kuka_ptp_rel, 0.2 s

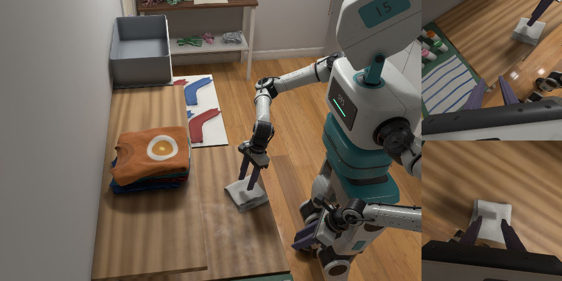R joints 58 22 -77 103 -129 88 56, 448 -33 842, 20 9 -97, 33 -94 -2, 54. L joints 42 101 -69 138 71 -36 9, 350 309 912, 41 -29 -86, -58 -82 0, 40. Torso joints 401. Base. Camera 751 1005 2006, -11 -74 -66, -99 15 0

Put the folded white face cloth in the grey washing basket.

R: PTP_REL {A1 -2.79, A2 7.03, A3 1.60, A4 2.79, A5 0.02, A6 -6.97, A7 -3.58}
